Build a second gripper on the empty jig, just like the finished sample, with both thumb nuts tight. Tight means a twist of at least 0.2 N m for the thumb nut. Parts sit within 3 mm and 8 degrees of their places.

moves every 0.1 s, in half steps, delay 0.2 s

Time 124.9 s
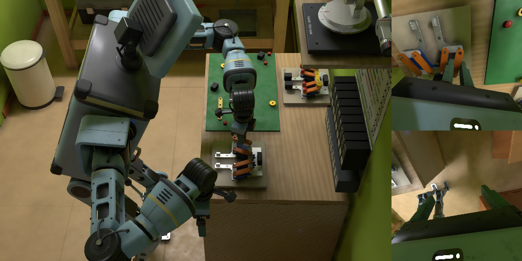C550 R489838450500600500494500400110e429799404 L524874551500600500539500592015e512812627

L500510500
hold
hold
L500512500
L500524500
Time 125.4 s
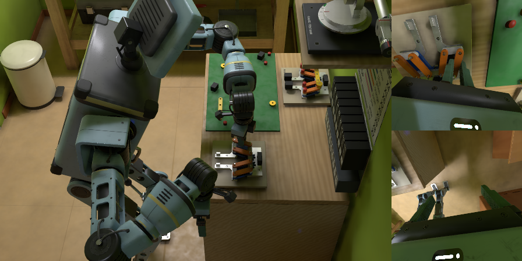C550 R489838450500600500494500400110e429799404 L525877551500600500539500592015e511814627

L500518500
hold
hold
L500504500500500500515
L500504500500500500508
hold
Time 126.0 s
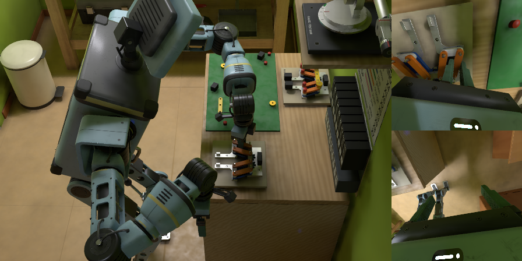C550 R489838450500600500494500400110e429799404 L524879551500600500539500592015e511815626

hold
L500486500
L501462502
L496446517500512500500
L484446546500532500500
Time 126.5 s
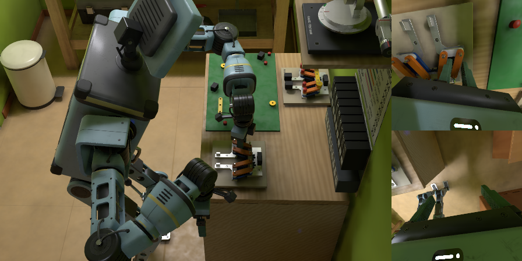C550 R489838450500600500494500400110e429799404 L524879551500600500539500592023e511815626

L474462578500550500504
L466490601500564500500
L464512610500572500500e459494606
L462518611501574502500e449492608
L462518611501574502500e440492605
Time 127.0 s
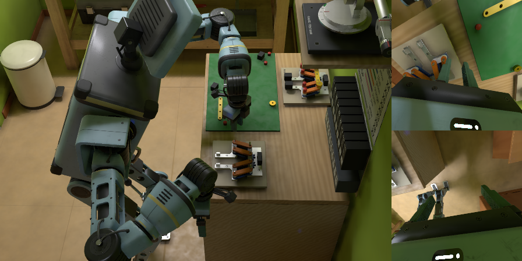C550 R489838450500600500494500400110e429799404 L519868566501600500568500573027e508809642

L462518611501574502500
L463524604501568502500
L470534588500558500500
L480542562500542500500
L491542530501520502500
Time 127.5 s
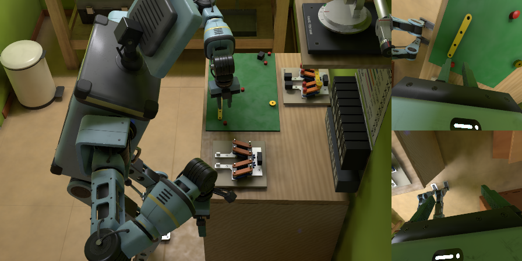C550 R489838450500600500494500400110e429799404 L509874596500600500599500514027e490808670

L497532508
L500516500
hold
hold
L499510498
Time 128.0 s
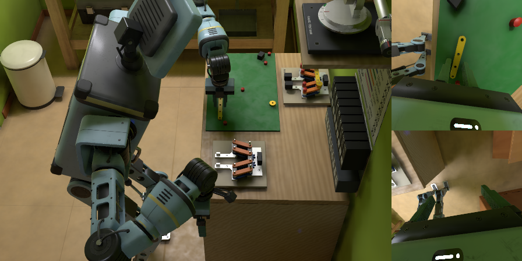C550 R489838450500600500494500400110e429799404 L506883604499600500600501495027e483811676

L499522498
L500526500
L500522500
hold
L500504500
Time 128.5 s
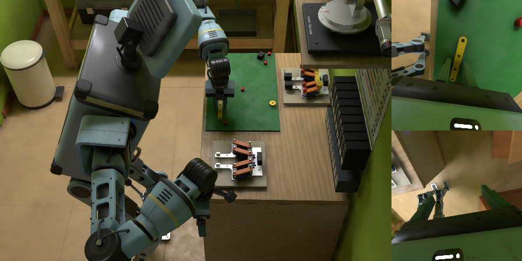C550 R489838450500600500494500400110e430799404 L506886604499600500600501495027e484813676

hold
L500500500500500500473
hold
hold
hold
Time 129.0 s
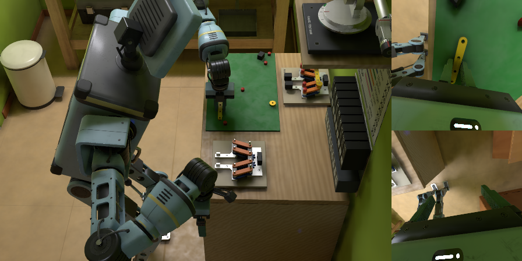C550 R489838450500600500494500400110e430799404 L506888604499600500600501495016e484813676

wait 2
L501476497e504482500
L505452487
L518442454
L530446416
L538456393
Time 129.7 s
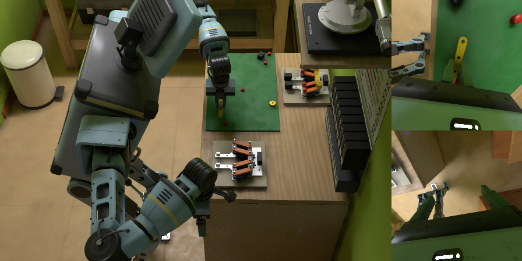C550 R489838451500600500494500400110e430799404 L507881602500600500600500495015e485810675

L540466388e575490400
L540468388e567486394
L539466386499500498500e555486393
L539466386e545490390
L542468387e536488390
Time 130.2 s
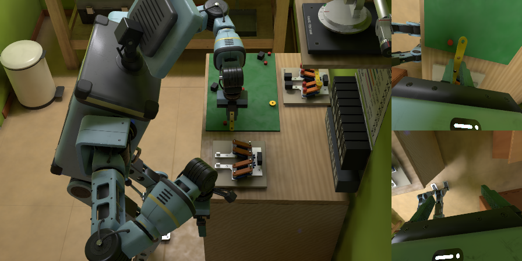C550 R489838450500600500494500400110e430799404 L517870573499600501600501495015e504807652

L540470388e528486389
L538472389499498498500
L533488402
L527508424
L517522458
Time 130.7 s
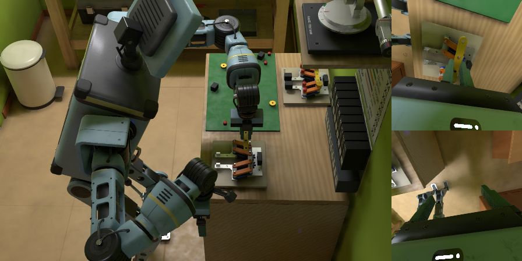C550 R489838450500600500494500400110e430798404 L527863545499600501600501495015e513804621

L508532488
L503532501
L499528503
L499518503
hold
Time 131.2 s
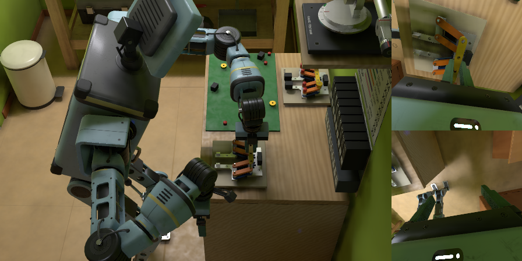C550 R489838451500600500494500400110e430798404 L531869535500600500600500496015e513807609

L500500500
hold
L500500500
L500504500
L500510500
L498514501
L498514501
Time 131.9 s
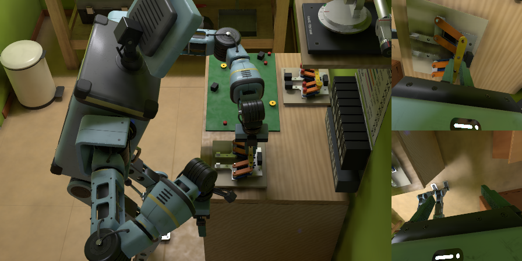C550 R489838450500600500494500400110e429798404 L531871535500600500600500496015e513808610

L500510500
hold
hold
hold
L500504500500502500500
L500508500
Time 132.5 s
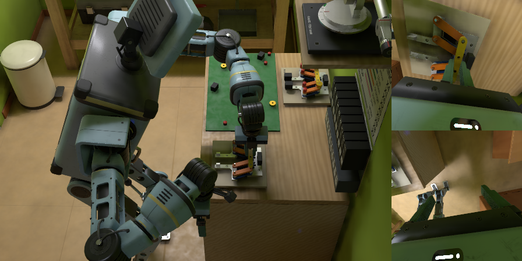C550 R489838450500600500494500400110e429798404 L531873535500600500600500496015e513810610

L500512500
L500514500
L500514500
L500514500
hold
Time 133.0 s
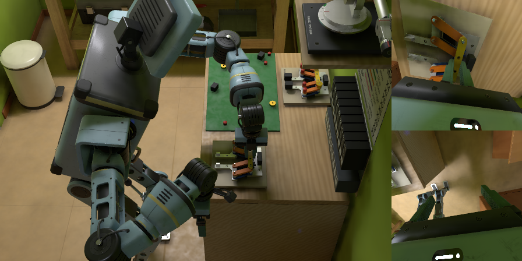C550 R489838450500600500494500400110e429798404 L531876535500600500600500495015e513811609

hold
L500502500500500500514
L500502500500500500508
hold
hold
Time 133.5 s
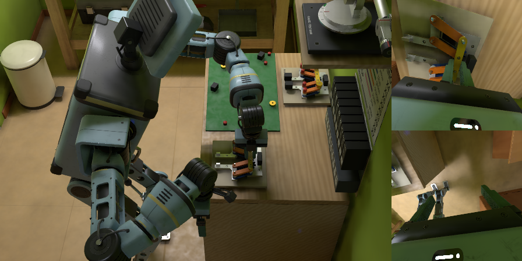C550 R489838450500600500494500400110e429798404 L531877535500600500600500495024e513812609

L500496500
L500474500
L504450509500496500500
L518450544500486500500
L534464583500474500514
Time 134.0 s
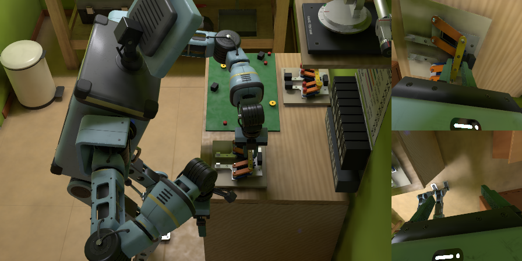C550 R489838450500600500494500400110e429798404 L531874535500600500600500495023e513811609

L543486608498466501500
L545502618500464500500
L545512618501464502500
L546512617501464502500
L546510617500464500500e475496580
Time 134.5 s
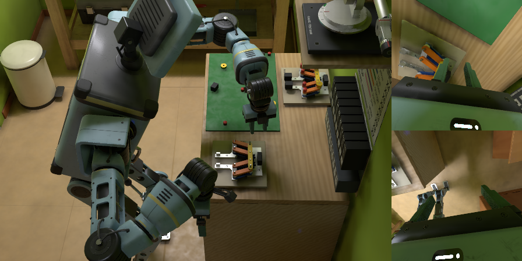C550 R489838451500600500494500400110e429798404 L541868560500600500598500522037e512807629

L545510620500464500500
L545512620502462499500
L546514615502464499500
L540524601500468500500
L532536582500474500500
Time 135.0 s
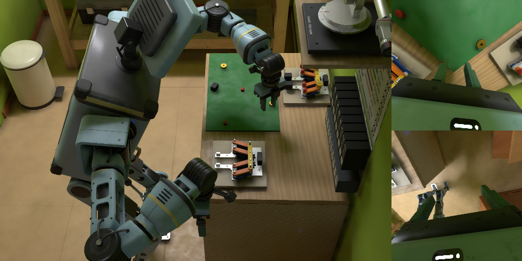C550 R489838450500600500494500400110e429799404 L553872593500600500584500554037e505807650

L518544549502486499500
L507542517
L500526500500500500500
hold
L500500500
